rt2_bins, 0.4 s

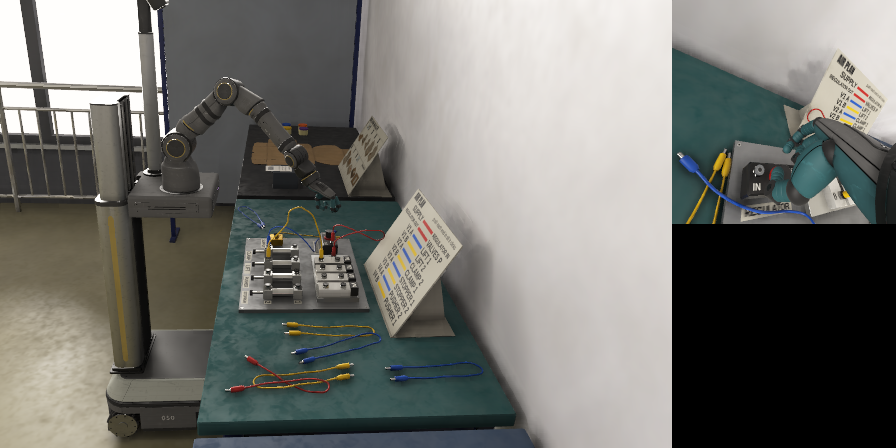R 572 -181 124, 9 10 -99, 82 -57 2, 13, tips 14 22 90, 15 57 92, 5 36 62. Base. Camera 387 -1957 832, 11 92 -39, 99 -10 6

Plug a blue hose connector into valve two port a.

0 130 154 96 168 104 120 214 128 128 128 128 128 128 128 128 128 128 128 128
